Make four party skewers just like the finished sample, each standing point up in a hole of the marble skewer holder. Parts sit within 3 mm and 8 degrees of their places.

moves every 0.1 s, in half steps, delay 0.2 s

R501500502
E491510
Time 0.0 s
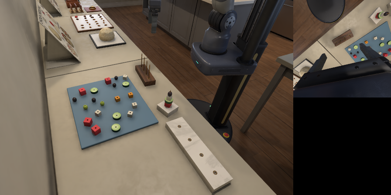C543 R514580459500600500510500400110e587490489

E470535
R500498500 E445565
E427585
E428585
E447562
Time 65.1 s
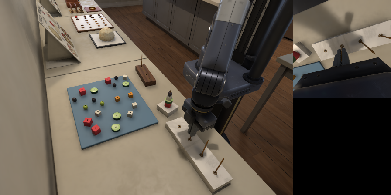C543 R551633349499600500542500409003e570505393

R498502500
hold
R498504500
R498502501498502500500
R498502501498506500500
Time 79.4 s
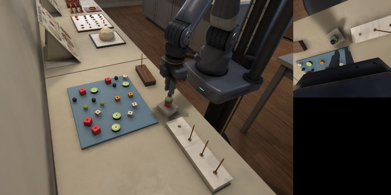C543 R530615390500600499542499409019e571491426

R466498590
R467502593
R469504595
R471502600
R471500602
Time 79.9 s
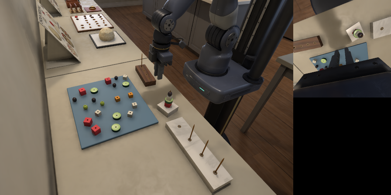C543 R521615415500600499542499409019e569490435

R472498598
R471500594
R471502594
R473504594
R473502592
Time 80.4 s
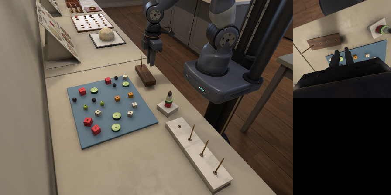C543 R513615441500600499542499409019e566491443

R474498588
R475498585
R475502578
R477512569
R482524555
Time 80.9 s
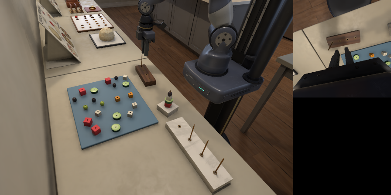C543 R506616467500600499542499409019e560493452

R490540535
R494552515
R497552503
R498546500
R500540498
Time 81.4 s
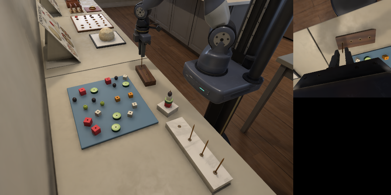C543 R504626473500600500542500409019e550499458

R502532499
R500518500
R500506500
hold
hold
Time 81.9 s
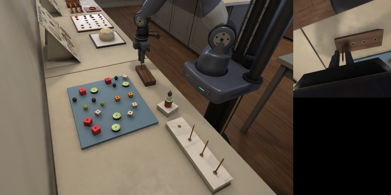C543 R503634473500600500542500409019e544502460

hold
hold
hold
R502500499
R503500497
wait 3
R500500498
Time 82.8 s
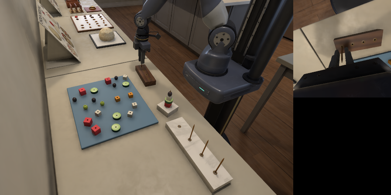C543 R504634473500600500542500409019e544502459

R499500498500500500492
R500498498
R500498498500500500494
R502500500500500500495
R502500500500500500497
hold
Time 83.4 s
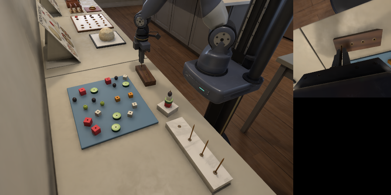C543 R503634472500600500542500409004e544502459

hold
R500500500500500500497
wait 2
R500486500
R500470500
R500460500
R500454498
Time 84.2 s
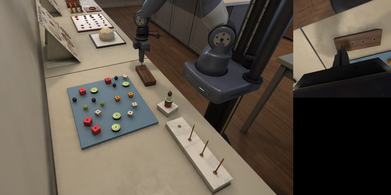C543 R503631472500600500542500409003e546500458

R499448494
R499448487
R502458467
R505472446
R509488430
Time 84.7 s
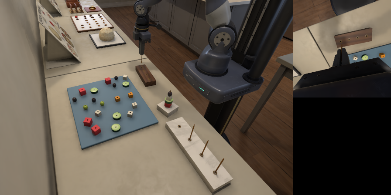C543 R504617467500600500542500409003e556495454

R509498422
R507500419
R507498419
R506498417
R504498415
